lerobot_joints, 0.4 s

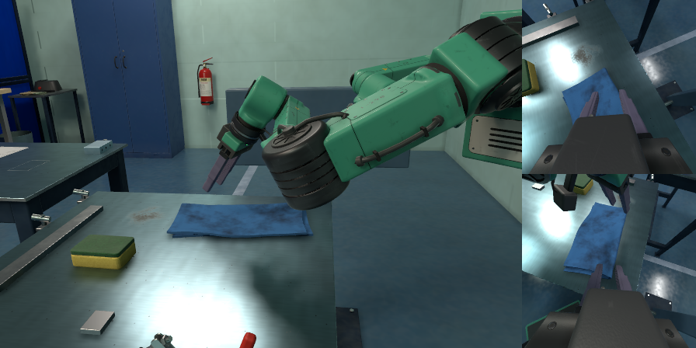R joints 86 21 -96 95 -110 41 -158, 441 155 93, 34 60 -72, 87 -49 0, 24. L joints 38 57 -46 110 33 -83 68, 557 324 79, 50 25 -83, 44 -90 -1, 38. Torso joints 772. Camera -172 724 373, 77 -55 -32, -59 -80 -3
{"right_j1.pos": 85.6, "right_j2.pos": 21.0, "right_j3.pos": -96.1, "right_j4.pos": 94.9, "right_j5.pos": -109.8, "right_j6.pos": 40.7, "right_j7.pos": -158.4, "right_grip.pos": 30, "left_j1.pos": 37.8, "left_j2.pos": 56.7, "left_j3.pos": -46.5, "left_j4.pos": 110.0, "left_j5.pos": 32.6, "left_j6.pos": -82.5, "left_j7.pos": 68.0, "left_grip.pos": 48, "t1.pos": 771.9}

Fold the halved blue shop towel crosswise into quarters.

{"right_j1.pos": 88.4, "right_j2.pos": 24.9, "right_j3.pos": -94.7, "right_j4.pos": 100.7, "right_j5.pos": -108.0, "right_j6.pos": 43.3, "right_j7.pos": -157.3, "right_grip.pos": 30, "left_j1.pos": 36.3, "left_j2.pos": 67.7, "left_j3.pos": -39.9, "left_j4.pos": 121.7, "left_j5.pos": 58.7, "left_j6.pos": -82.2, "left_j7.pos": 43.2, "left_grip.pos": 48, "t1.pos": 771.8}
